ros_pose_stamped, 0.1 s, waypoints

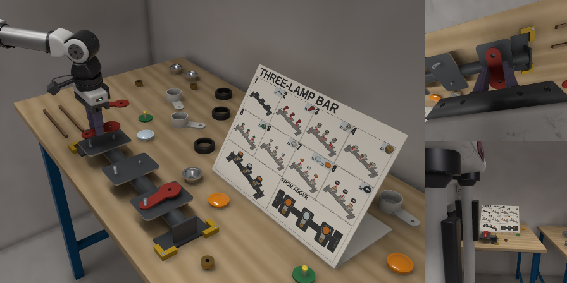R 586 105 104, 0 -1 -100, 0 100 -1, 29. Base. Camera 230 -893 711, 50 68 -54, 80 -60 -1
pose: {position: {x: 0.5857, y: 0.1050, z: 0.1045}, orientation: {x: 0.001, y: 1.000, z: -0.003, w: 0.001}}
gripper: {position: 0.0288}
base: {forward: 0.0000, left: 0.0000, turn_left: 0.000}

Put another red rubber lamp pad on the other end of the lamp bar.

pose: {position: {x: 0.5851, y: 0.1042, z: 0.0965}, orientation: {x: 0.003, y: 1.000, z: -0.004, w: 0.001}}
gripper: {position: 0.0000}
base: {forward: -0.0001, left: -0.0001, turn_left: 0.000}
